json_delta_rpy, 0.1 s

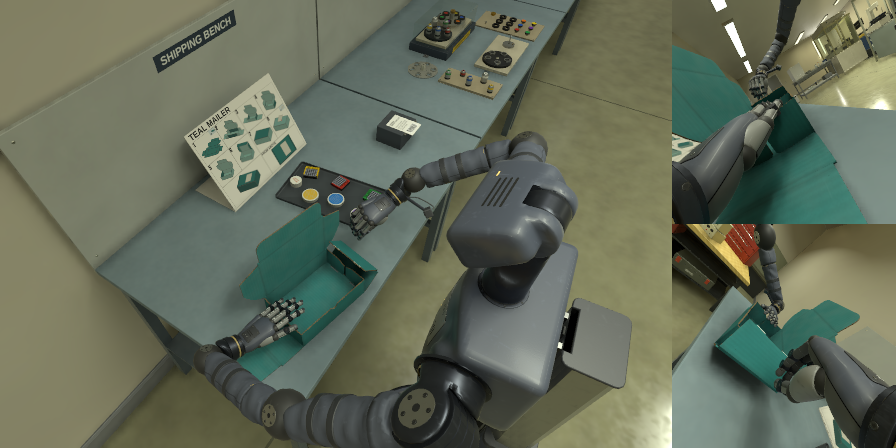R 427 -295 109, 37 31 -87, 27 87 42, 1, tips 15 39 124, 21 56 125, 4 54 125, -13 54 122, -28 56 110. L 492 50 4, -32 -51 -80, 26 77 -59, 28, tips 51 -105 75, 27 -143 97, 5 -154 102, -17 -145 98, -40 -123 85. Base. Camera 107 454 1152, 30 -56 -77, -88 -47 -1

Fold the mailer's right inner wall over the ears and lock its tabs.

{"right": {"position": {"x": -2.7, "y": 1.6, "z": -21.3}, "grip": 0.00, "thumb": {"thumb_x": 0.0, "thumb_y": 1.2, "thumb_z": 0.0}, "index": {"index_x": 0.0, "index_y": -0.9, "index_z": 0.0}}, "left": {"grip": 0.30}}
